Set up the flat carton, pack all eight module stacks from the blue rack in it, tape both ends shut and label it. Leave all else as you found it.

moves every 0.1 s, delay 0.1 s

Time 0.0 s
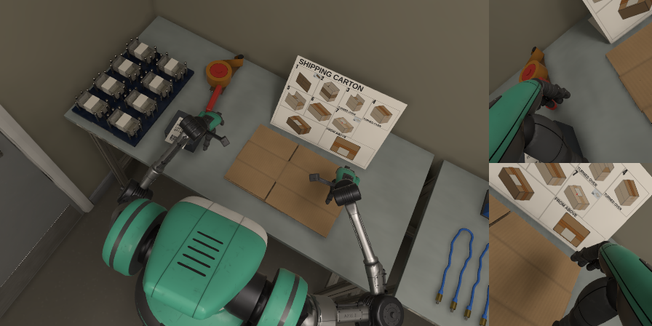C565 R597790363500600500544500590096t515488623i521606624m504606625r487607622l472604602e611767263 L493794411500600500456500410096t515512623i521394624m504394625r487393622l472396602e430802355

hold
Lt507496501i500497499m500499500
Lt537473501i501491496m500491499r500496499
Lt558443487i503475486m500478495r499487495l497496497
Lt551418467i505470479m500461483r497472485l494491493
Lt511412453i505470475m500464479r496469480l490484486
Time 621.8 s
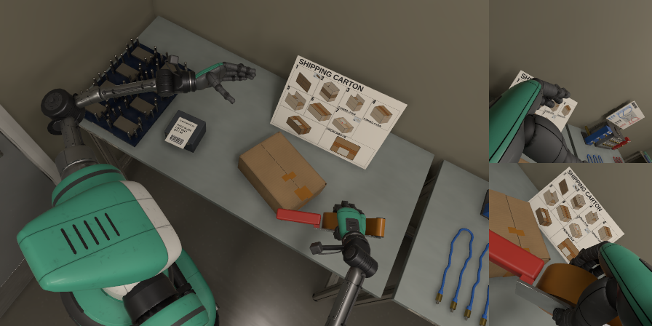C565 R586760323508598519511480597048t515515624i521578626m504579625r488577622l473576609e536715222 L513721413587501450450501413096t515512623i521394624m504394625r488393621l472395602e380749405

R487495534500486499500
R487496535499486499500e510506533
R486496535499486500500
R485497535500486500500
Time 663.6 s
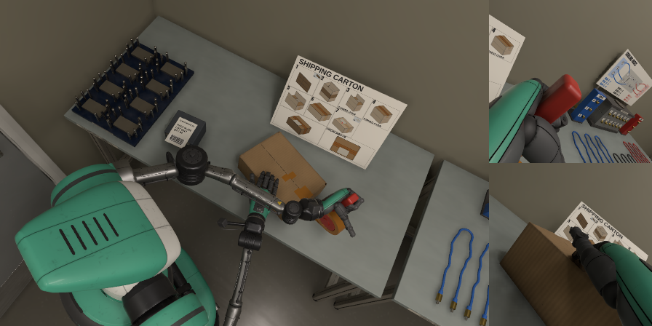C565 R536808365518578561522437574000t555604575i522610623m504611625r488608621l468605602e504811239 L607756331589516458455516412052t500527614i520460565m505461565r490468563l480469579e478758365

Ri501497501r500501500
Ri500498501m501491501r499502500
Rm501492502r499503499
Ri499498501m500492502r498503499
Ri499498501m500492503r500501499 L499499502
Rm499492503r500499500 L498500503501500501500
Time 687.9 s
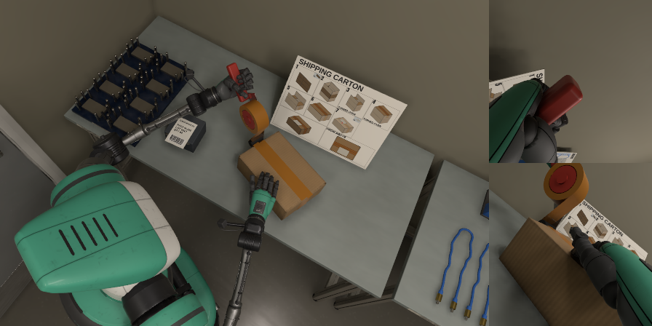C565 R536809364519579558523439576000t555604575i526613621m509615623r492611620l468605602e504811239 L524744441571432480450472418044t473519606i520459565m506461565r490467562l479463563e406794393

Ri492492503m493487503r494488504 L499505504494500496500
Rm495487503r495488503 L500505503494500496500
Ri498492503m498487503r498488503 L503506501494500496500
Ri502491504m503488503r502488503 L505506498494500497500t510506503i500498498m499498499
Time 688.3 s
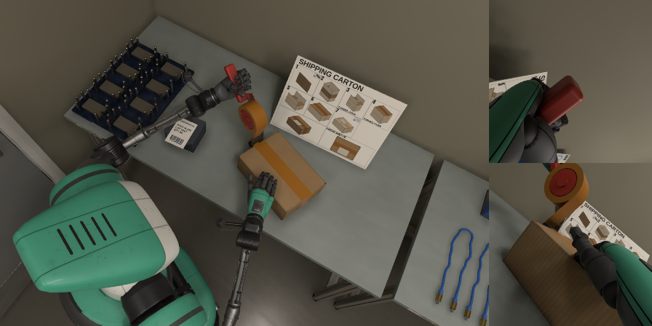C565 R534809364519579558522439576000t555604575i517612621m500614623r484610621l468605602e504811239 L521746444567428484448469420044t473519606i520459565m506461565r490466562l479462563e407796391

Ri507490504m507488503r506488503 L506507496t510505503i500498497m499497498
Ri507488505m507488503r508488503 L506506496t510505503m499497498
Ri506487505m507488503r507488503 L506507497495500497500t510506500i500499495
Ri505487505m506489503r505488503 L505508498t507505499i501500494m500499495
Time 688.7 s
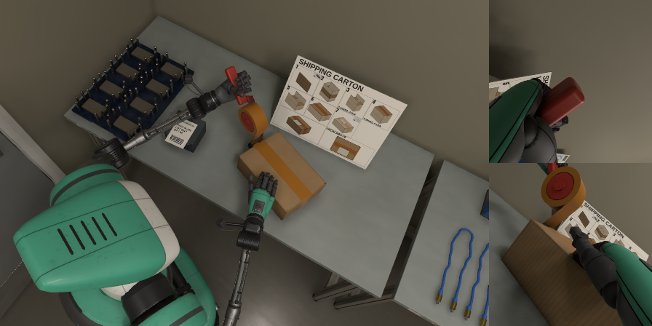C565 R535809364519579558521439576000t555604575i521612621m504614623r487610621l468605602e504811239 L522749444567427485448468421048t482523610i520459567m505460566r489466562l478462563e407797390

Ri502487505m503489503r502489503 L504508497t503506497m501499494
Ri498488504m499489503r498489503 L504508497
Ri494488504m494489503r494489503 L504507498
Ri492488504m493489503r493489503 L505506498
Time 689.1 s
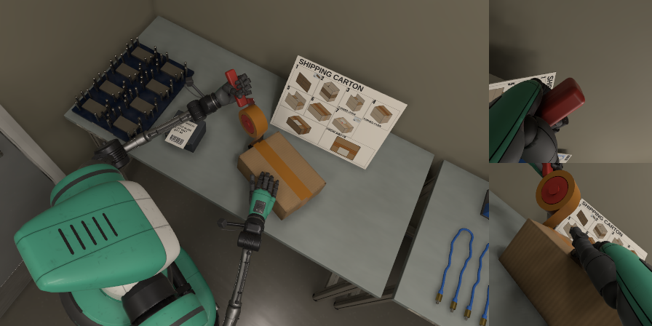C565 R536809364519579559523438575000t555604575i525612622m508614624r491610621l468605602e504811239 L522753443567428485448468421054t489529608i520460566m505461565r489466562l478462563e407798389

Ri492489504m493489503r494489503
Rm495489503r495489503 L505501498
Ri499489504m499488503r499490503
Ri503491504m503488503r503490503
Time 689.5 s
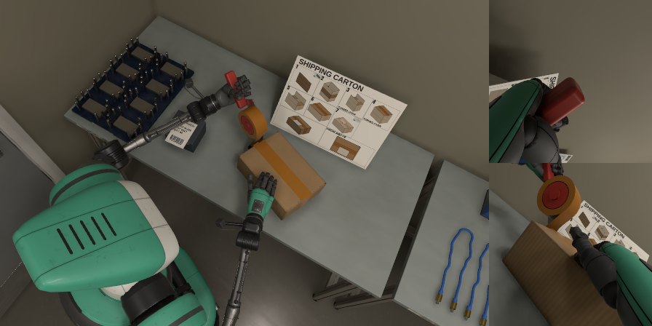C565 R534809364519579559522438576000t555604575i517611622m499614624r483609621l468605602e504811239 L522754443567427485448468421054t489529608i521460566m505461565r489466562l478462563e407798389

Ri507493503m508488503r507491503
Ri507494503m507487503r508492503 L504500497495500497500
Ri507492503m507487503r508492502 L504503497496500497500
Ri505489504m505486503 L505506496496500498500
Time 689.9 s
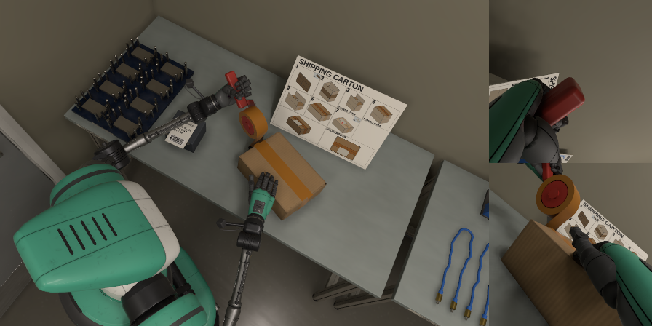C565 R535809364519579558522438576000t555604575i522612622m505614624r488610621l468605602e504811239 L522755443567428485448468421054t489529608i521460566m505461565r489466562l478462563e407798389

Ri502487505m503486503r502491502 L506508495497500498500
Ri498490504m499486503r497492502 L507507494498500499500
Ri495491503m495486503r493492502 L507503493500500501500
Ri492488504m493486503r493492502 L508499492501499502500
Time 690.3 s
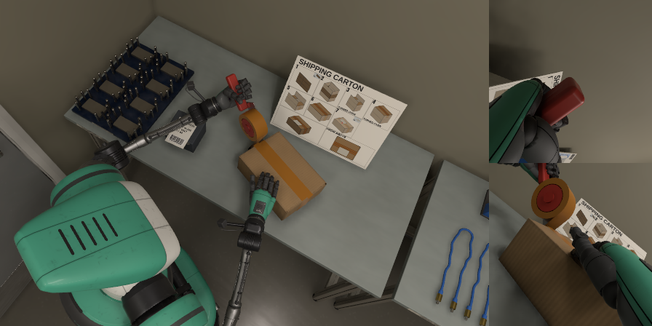C565 R536809364519579559523438575000t555604575i525612622m508614624r491610621l468605602e504812239 L523758442569429483448470420054t489529608i521460566m505461565r489466562l478462563e407798389

Ri492489504m493486503r493492502 L509496492502499502500
Ri495492503 L510496492502500503500
Ri499492503m500487503r499493502 L509495492502500503500
Ri504491504m504487503r504493503 L509496492502500503500
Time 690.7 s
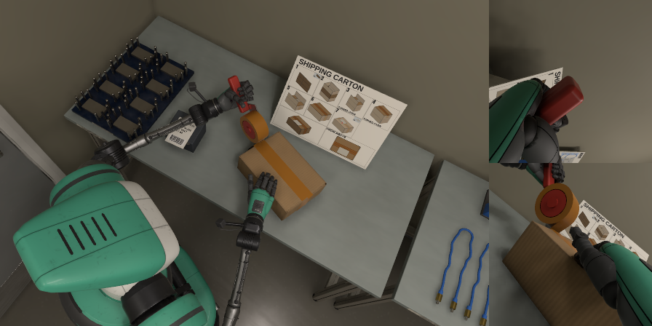C565 R534809364519579559522438576000t555604575i517611622m500614624r483609620l468605602e504811239 L525757439572433479450472418054t489529608i521460565m505461565r489466562l478462563e407798389

Ri507491504m507487503r508493503 L508496492502500502500
Ri507490504m507487503r508493503 L508497492503500503500
Ri507490504m507487503r508493502 L509498492503500504500
Ri505489504r505492502 L510498491503500504500
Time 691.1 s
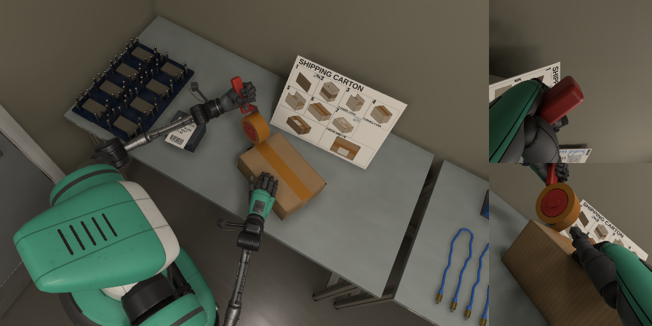C565 R535809364519579558522439576000t555604575i523612622m505614624r489610621l468605602e504811239 L528755435575439474452475416054t489529608i521460565m505461565r489466562l478462563e407796391

Ri501487505m502487503r501492502 L510499490503500503500
Ri497487505m498487503r497493502 L510500490502500503500
Ri494487504m495487503r493493502 L511501490502500503500t500495504i499497499m500498499
Ri492488504m494487503r493494501 L512501490502500503500m500497498
